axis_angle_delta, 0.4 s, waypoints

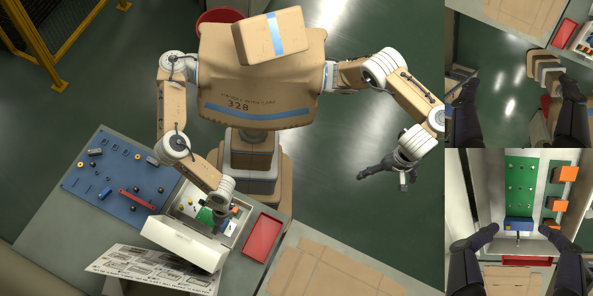R 420 -96 104, 0 1 -100, -92 39 0, 64, tips 0 -41 145, 0 40 146. L 378 375 517, 0 0 -100, 0 -100 0, 126, tips 0 75 146, 0 -74 147. Base. Camera 882 -37 1718, -43 -5 -90, -8 100 -1

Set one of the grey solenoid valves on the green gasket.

right position: -3.9 -8.9 1.7; rotation: 0.02 0.00 1.00 22.3; gripper: 6.6; thumb: 0.0 -0.1 0.0; index: 0.0 0.0 0.0
left position: 0.0 -0.1 0.0; rotation: 0.70 -0.71 -0.07 0.1
